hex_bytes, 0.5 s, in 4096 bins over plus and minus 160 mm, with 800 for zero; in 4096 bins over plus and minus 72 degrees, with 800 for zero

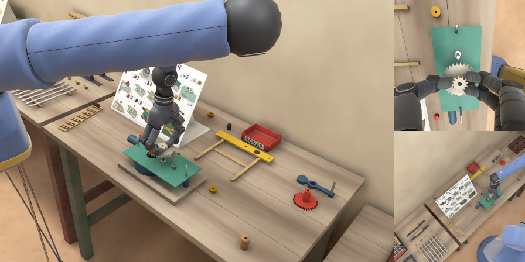R -83 771 1030, -2 100 -3, -74 -4 -67, 22, tips 0 -24 158, 15 20 160, -15 20 160. Base. Camera 889, 2 56 83, 100 -4 0

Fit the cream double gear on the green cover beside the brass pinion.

8027FE85880C7FD800F428008008008007FE7E6800800800800800800
